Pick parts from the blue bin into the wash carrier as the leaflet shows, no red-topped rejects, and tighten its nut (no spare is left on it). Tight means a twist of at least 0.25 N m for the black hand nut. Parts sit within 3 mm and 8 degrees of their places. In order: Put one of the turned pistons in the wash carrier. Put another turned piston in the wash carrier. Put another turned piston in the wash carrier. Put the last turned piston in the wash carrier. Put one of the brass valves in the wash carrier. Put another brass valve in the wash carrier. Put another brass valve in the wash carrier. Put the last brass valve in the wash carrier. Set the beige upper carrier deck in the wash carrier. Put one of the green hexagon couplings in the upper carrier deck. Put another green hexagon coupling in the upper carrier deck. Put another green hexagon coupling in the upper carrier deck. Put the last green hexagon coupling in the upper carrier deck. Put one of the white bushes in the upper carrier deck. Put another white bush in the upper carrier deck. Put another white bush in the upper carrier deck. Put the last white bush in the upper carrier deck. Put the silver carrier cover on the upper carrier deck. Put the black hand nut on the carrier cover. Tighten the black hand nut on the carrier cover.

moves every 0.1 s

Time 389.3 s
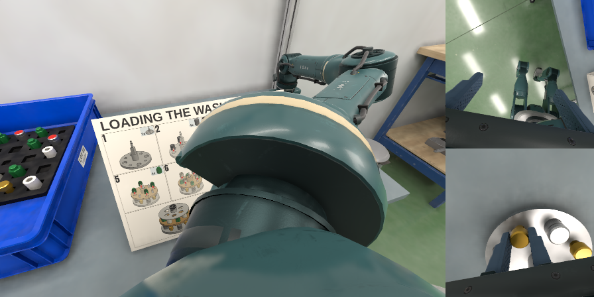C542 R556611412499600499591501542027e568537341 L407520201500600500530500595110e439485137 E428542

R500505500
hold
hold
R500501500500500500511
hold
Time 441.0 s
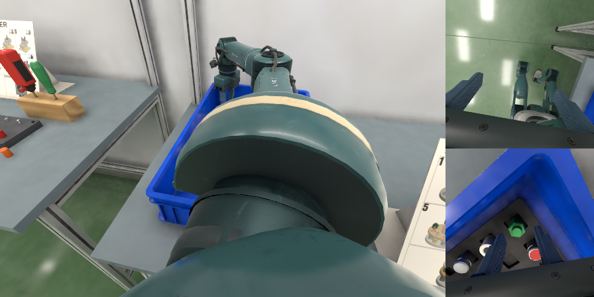C542 R505604432500600499557501582044e528543361 L407520201500600500530500595110e439485137 E428542

R497516496499489501500
R499519498
R499518499500499500460
R500511500500500500460
R500503500500500500460
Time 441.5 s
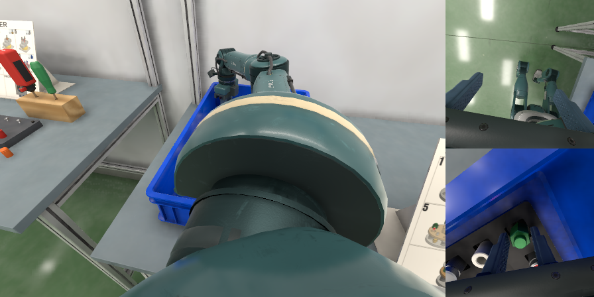C542 R505612431499600498551502586030e528545361 L407520201500600500530500595110e439485137 E428542

R500500500500500500466
hold
hold
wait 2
R500491500
R502480499500501500500
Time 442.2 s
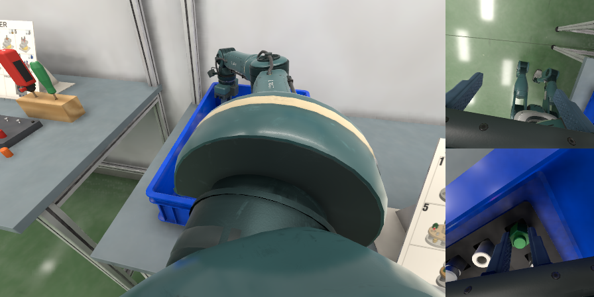C542 R504610431499600498551502586026e528545361 L407520201500600500530500595110e439485137 E428542

R508467495500504500500
R516458491500507500500
R529459483500512500500e541473487
R540464476500517501500
R548471472500520501500
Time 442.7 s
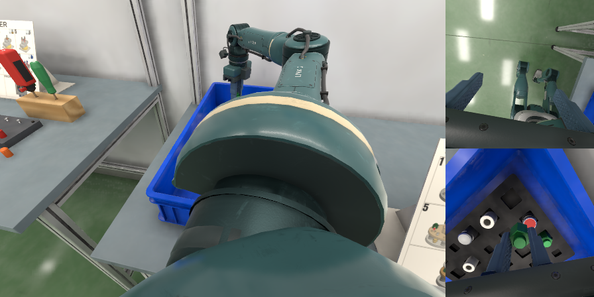C542 R517590424499600500566501575026e546532355 L407520201500600500530500595110e439485137 E428542

R551474471499522500500
R550476471499522501500
R549476471500522501500
R548477473500521500500e530484468
R544479475499518500500e524489471
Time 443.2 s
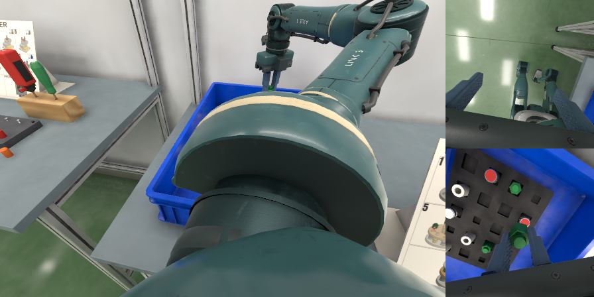C542 R544577409499600500590501543026e567518337 L407520201500600500530500595110e439485137 E428542

R533485482499514500500
R520490489500509500500
R509495495500504500500
R503499498
hold
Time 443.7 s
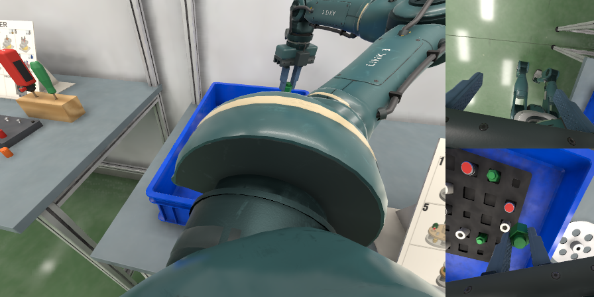C542 R554572403498600500596502529026e572515330 L407519201500600500530500595110e439485137 E428542

hold
hold
B496500499
B487500497
B478499495
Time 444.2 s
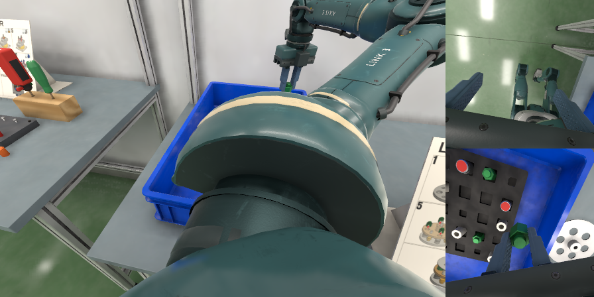C542 R554572403499600500596502529026e571515330 L407520201500600500530500595110e439485137 E428542

B469499494
B461499492
B454499490
B448499489
B443499488
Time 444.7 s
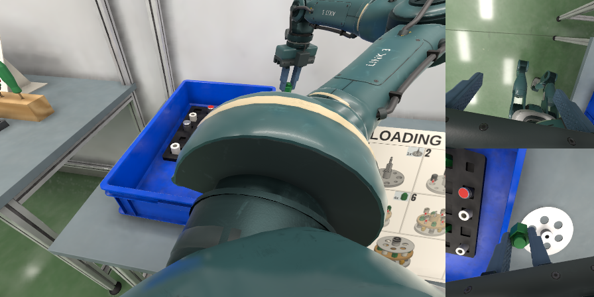C542 R554572403498600500596502529026e569515331 L407519201500600500530500595110e437485137 E428542

B438499487
B435498486
B433498486
B432499486
B432499486
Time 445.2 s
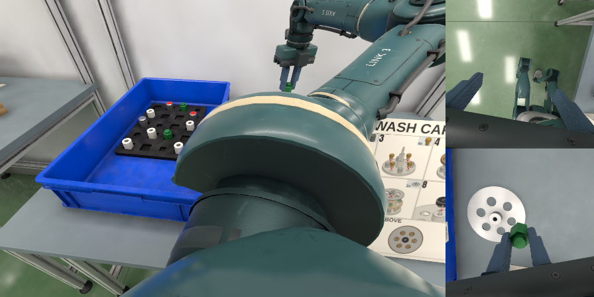C542 R554572403498600500596502529026e568515331 L407519201500600500530500595110e436485137 E428542

B433499486
B435499486
B439499487
R500499500 B445499488
B450499489
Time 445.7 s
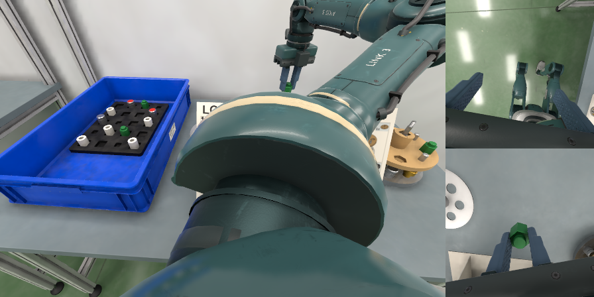C542 R554572403498600500596502529026e569516331 L407519201500600500530500595110e437485137 E428542

B457499491
B465499493
B473499494
B482499496
B490500498
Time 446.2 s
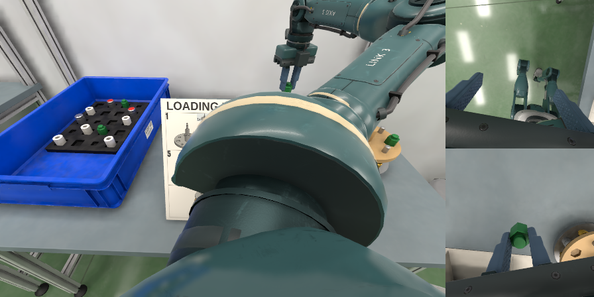C542 R554572403498600500596502529026e571516330 L407519201500600500530500595110e438485137 E428542

hold
hold
hold
hold
hold
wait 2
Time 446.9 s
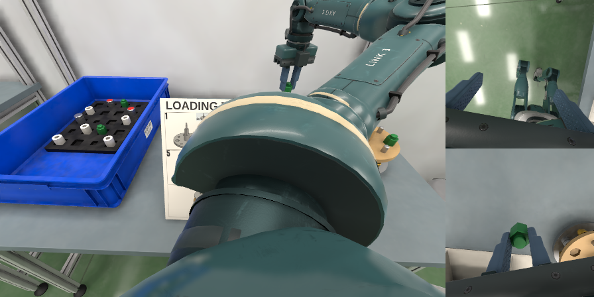C542 R554572403498600500596502529026e572515330 L407519201500600500530500595110e439485137 E428542

R509501498500503500500
R520502495500507500500
R536503491500511500500
R549504488500515500500
R558505486500519500500
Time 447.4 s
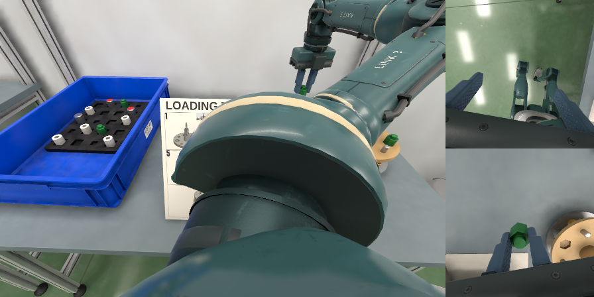C542 R569574400498600500599502514026e576515325 L407519201500600500530500595110e439485137 E428542

R562505485500520499500e511505484
R563505484500520499500e510508487
R563506484500521499500e508510491
R562507484500520499500
R559509485500519499500
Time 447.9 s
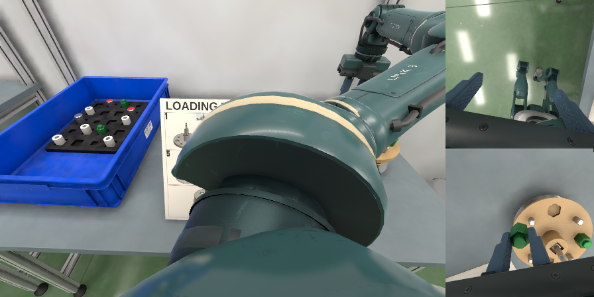C542 R603577391499600501597501475026e581520319 L407520201500600500530500595110e439485137 E428542

R547517488500515499500
R534526492500511499500
R519527497500506499500
R507522499
R501512500500500499500
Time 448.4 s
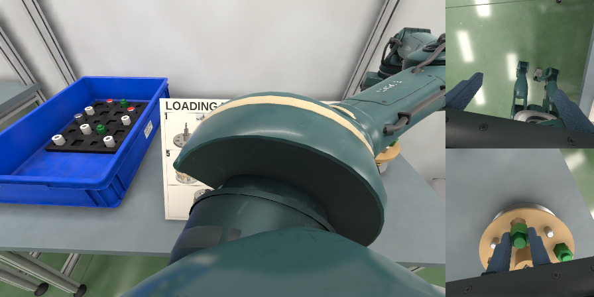C542 R619589387500600501591501458026e581529322 L407520201500600500530500595110e439485137 E428542

R500504500
hold
hold
R498502502500500501500
R498505503499499502500
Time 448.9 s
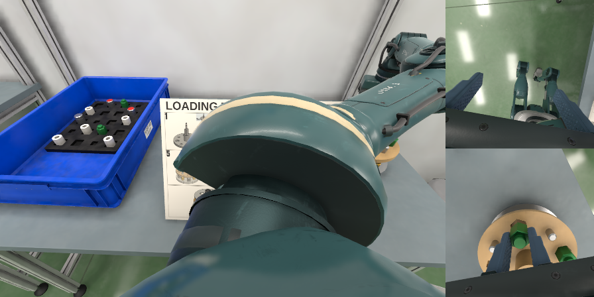C542 R618591388499600500591501458026e581530322 L407520201500600500530500595110e439485137 E428542

R499507502
R499508501
R500508500
R500508500
R500505500
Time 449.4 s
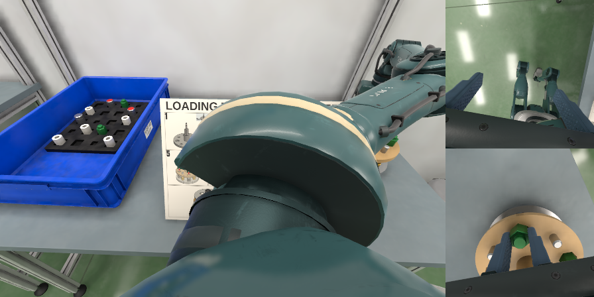C542 R618595388498600500591501459026e581533324 L407520201500600500530500595110e439485137 E428542

hold
hold
R500500500500500500512
hold
hold
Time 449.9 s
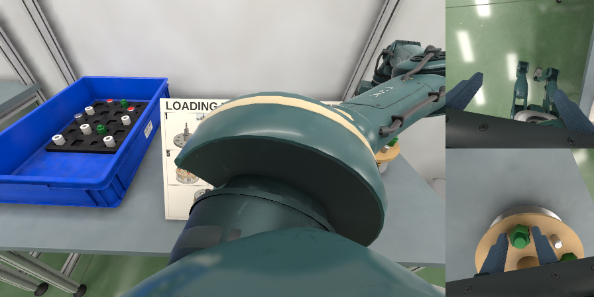C542 R618595388499600500591501459038e581533324 L407520201500600500530500595110e439485137 E428542

hold
R500499500
R500490500
R498479500
R491466503500498500500
R482458507500495500500
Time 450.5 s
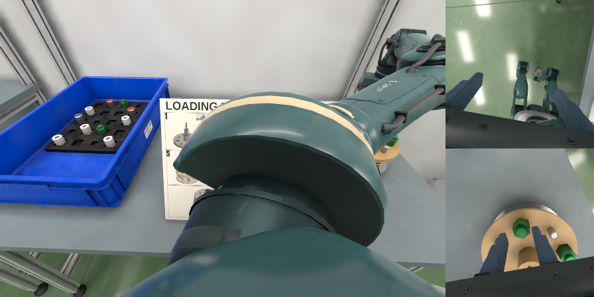C542 R617586388499600500591501460038e580528323 L407520201500600500530500595110e439485137 E428542

R467464514500491500500
R454476519501488500506
R445491522501486500500e496490503
R441501524500485499500e493497509
R441507525500485500500
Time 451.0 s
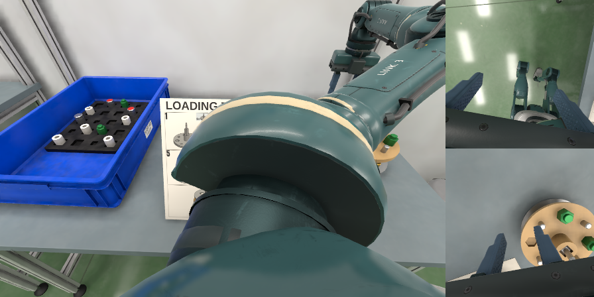C542 R592575399500600500598500481044e577519325 L407519201500600500530500595110e439485137 E428542

R446508523500486500500
R459506516500489500500
R473503511501493500500
R488501505
R497501502
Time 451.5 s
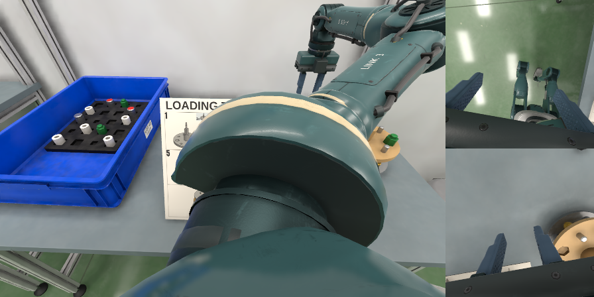C542 R573578407500600501600500498044e573518331 L407519201500600500530500595110e439485137 E428542

hold
R500500500
B501500500
B506500501
B515500504
B525500507
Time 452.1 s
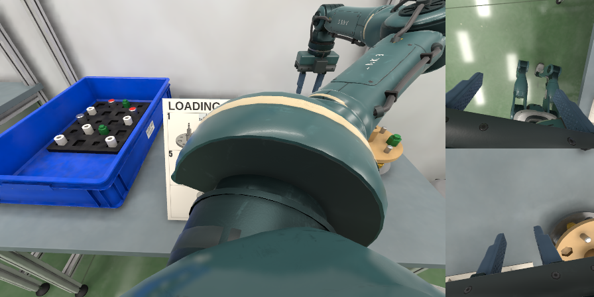C542 R572578407500600501600500498044e572518331 L407519201500600501530500595110e439485137 E428542

B535500509
B544501511
B552501513
B558501515
R499500500 B562501516
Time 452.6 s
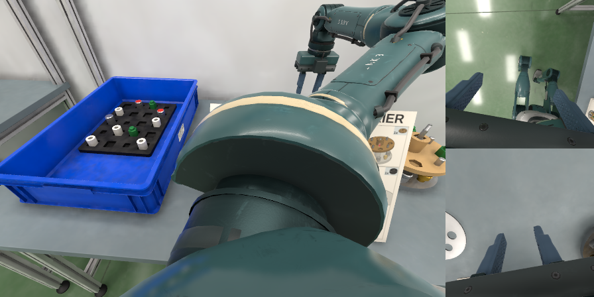C542 R572578407500600501600500498044e572518331 L407519201500600500530500595110e439485137 E428542

B565501517
B567501518
B566501517
B564502516
B561502516
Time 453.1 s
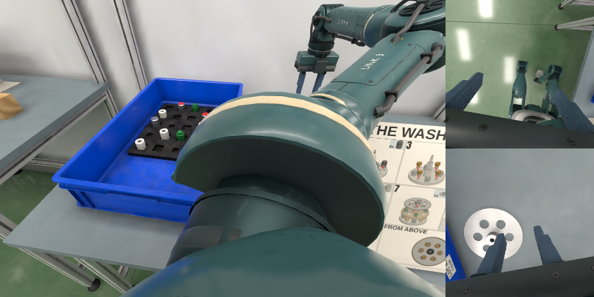C542 R572578407500600501600500498044e573518331 L407519201500600500530500595110e439485137 E428542

B556501515
B549500513
B541500511
B532500508
B523501506
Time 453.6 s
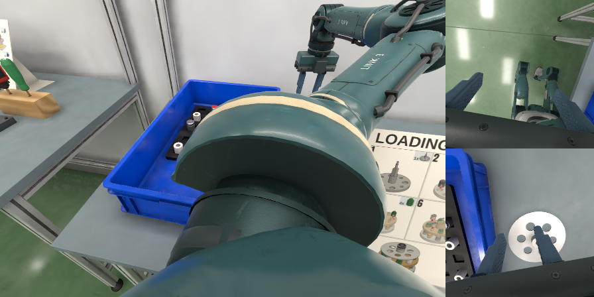C542 R573578407500600501600500498044e573518331 L407519201500600500530500595110e440485137 E428542

B513501503
hold
hold
hold
hold
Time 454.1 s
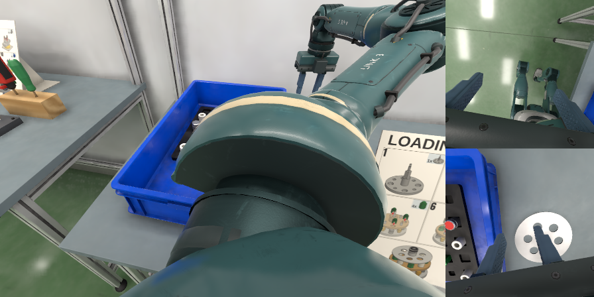C542 R572578407500600501600500498044e572518331 L407519201500600500530500595110e439485137 E428542

hold
hold
hold
R491501503500498500500
R481503508500495500500
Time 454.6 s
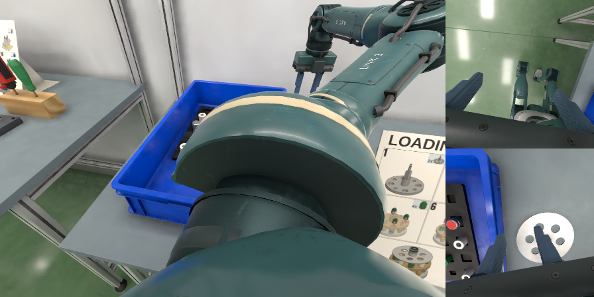C542 R570578408500600501600500500044e572518331 L407519201500600500530500595110e439485137 E428542

R466505514500491500500
R453507519500488500500
R444509522500486500500
R442509524500485500500
R440509524500484500500e469516530
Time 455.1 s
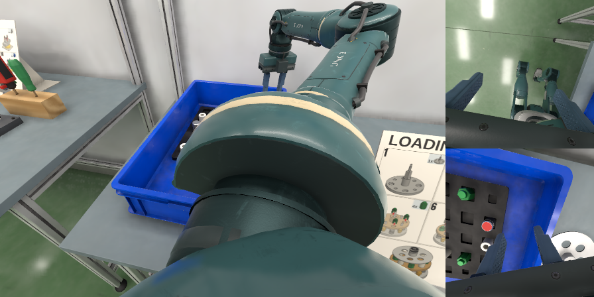C542 R542582419500600501597500525044e561521344 L407519201500600500530500595110e439485137 E428542

R441510524500485500500e465520530
R444514523500486500500e462522527
R449519521501487500500e462525525
R462527516501490500500
R476533510501494500500
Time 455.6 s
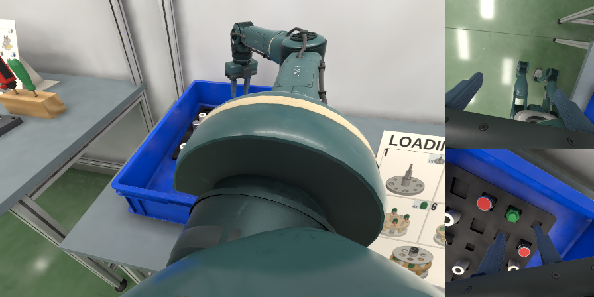C542 R516594429500600501588500547044e542533357 L407519201500600500530500595110e439485137 E428542

R488531505500497500500
R495524502500498500500
R499513501
hold
hold
hold
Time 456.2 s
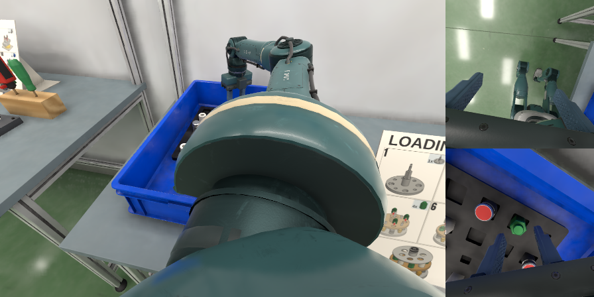C542 R514602430500600501587500549044e538537359 L407519201500600500530500595110e439485137 E428542

hold
R501500500
hold
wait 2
R499509500499499500500
R497518500499497500500
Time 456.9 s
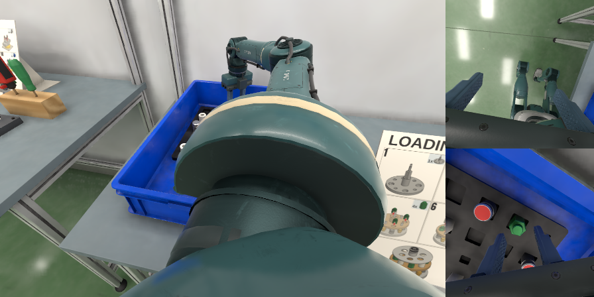C542 R514603430500600500587500549044e537538359 L407519201500600500530500595110e439485137 E428542

R497522501
R499520500500499501460
R500512500500500501460
R500504500500500500460
R500500500
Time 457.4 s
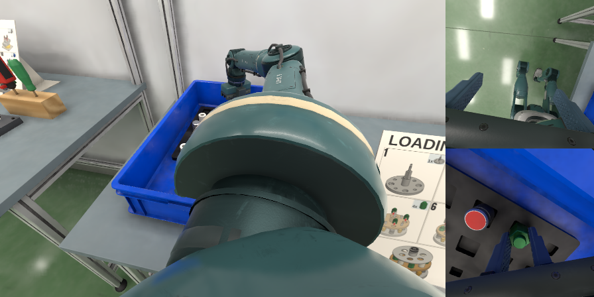C542 R514611430499600500586501551027e535540360 L407519201500600500530500595110e439485137 E428542

hold
hold
hold
hold
R501490500
R503478499500501500500
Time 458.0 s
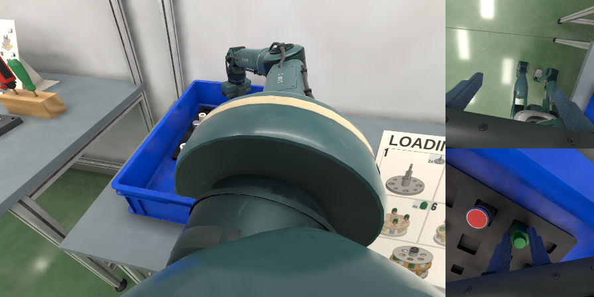C542 R514608430500600500586500551026e535539360 L407519201500600500530500595110e439485137 E428542

R510464495500503500500
R519455492500505500500
R533455486500508500500
R546460481500510500500e538472479
R553465478499512501500
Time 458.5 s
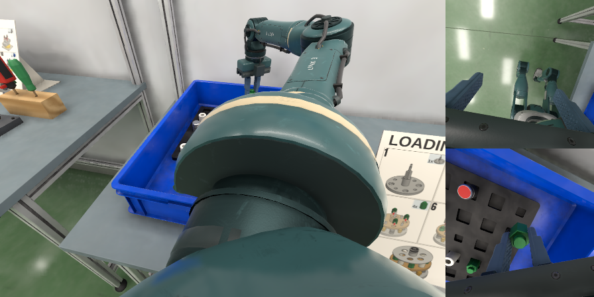C542 R531586423500600500592500539026e550527352 L407519201500600500530500595110e439485137 E428542

R554470478499512501500
R553472479499512500500
R549474480500511500500
R537480485500509500500
R524487490499506500500
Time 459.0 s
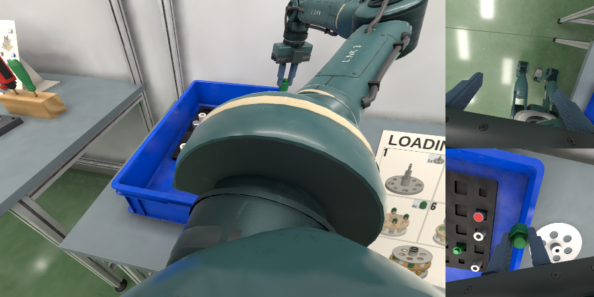C542 R555573413499600500598501520026e565516339 L407519201500600500530500595110e439485137 E428542

R512494496
hold
hold
hold
B497500497
B490500486
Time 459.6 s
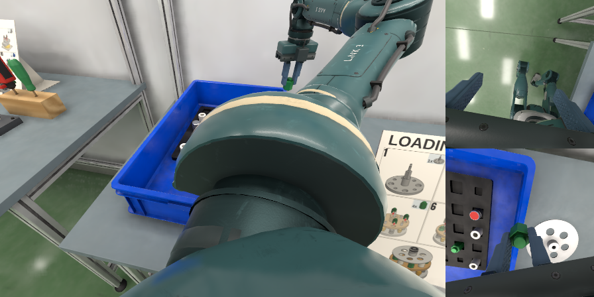C542 R557572413499600499598501519026e566516338 L407519201500600500530500595110e440485137 E428542

B480501472
B470502458
R502499499 B462502446
B455503437
B451504431
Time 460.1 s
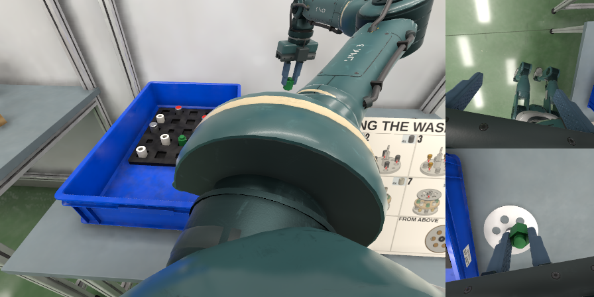C542 R558572412499600499598501519026e566516338 L407519201500600500530500595110e439485137 E428542

B449504428
B450504429
B454503434
B459503441
B465502450
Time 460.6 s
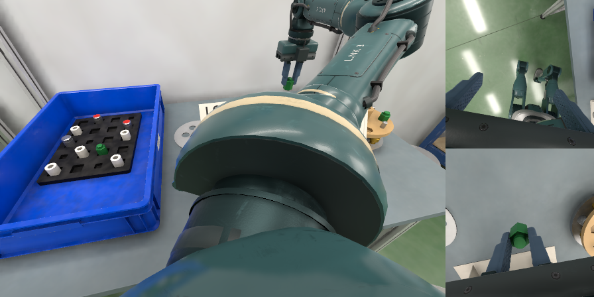C542 R557572412499600499598502519026e565516338 L407519201500600500530500595110e439485137 E428542

B473502461
B483501476
B494500490
hold
hold
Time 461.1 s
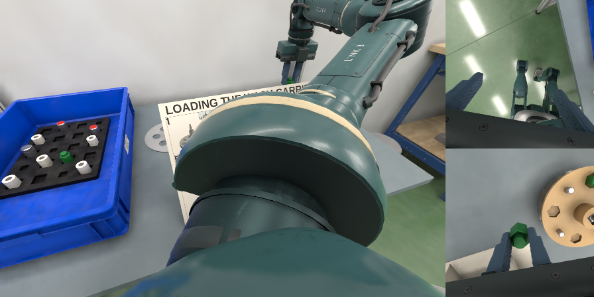C542 R557572412499600499598501519026e565516338 L407519201500600500530500595110e439485137 E428542

hold
hold
hold
hold
hold
R509501495500502500500
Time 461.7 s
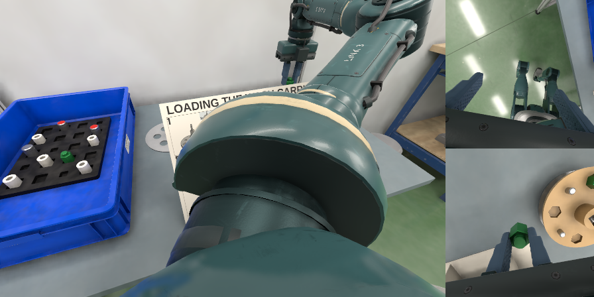C542 R557572412499600499598501519026e565516338 L407519201500600500530500595110e439485137 E428542

R520503490500504500500
R535506482500507500500
R548508475500510500500
R556509471501512500500
R556512471500512499500
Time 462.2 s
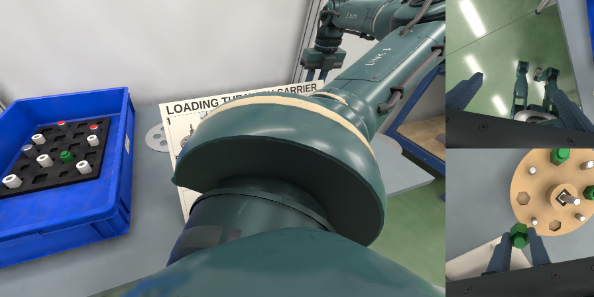C542 R578576402499600500600501503026e575515327 L407519201500600500530500595110e439485137 E428542

R546520476500510499500e517512480
R533527483500507499500e513516487
R519529491500504500500
R508524497
R501513499
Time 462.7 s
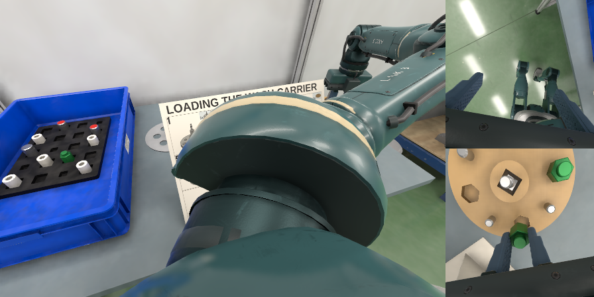C542 R594589394499600500600501492026e580522320 L407519201500600500530500595110e439485137 E428542

hold
R500500500
hold
hold
R502502501
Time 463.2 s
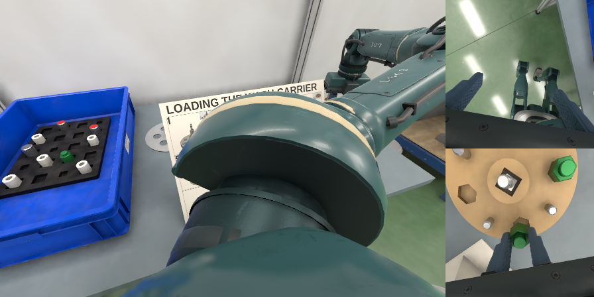C542 R594590394499600500600501492026e581522320 L407519201500600500530500595110e439485137 E428542

R504504502499501501500
R503507502
R501509501
R501509500
R500508500
